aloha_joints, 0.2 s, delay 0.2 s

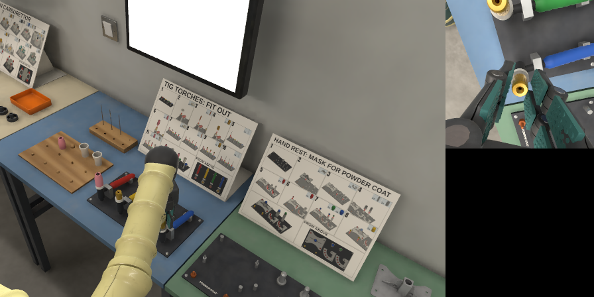R joints 164 80 22 117 -79 -90 -30, 564 -518 119, 0 0 -100, 87 -50 0, 24. Torso joints 551. Base. Camera 21 -1010 1026, 66 39 -64, 57 -81 10
[2.865, 1.395, 0.378, 2.046, -1.375, -1.573, -0.518, 0.22, 0.551, 0.000, 0.000, 0.000]

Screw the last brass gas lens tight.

[2.865, 1.394, 0.378, 2.045, -1.373, -1.573, -0.518, 0.00, 0.551, 0.000, 0.000, 0.000]
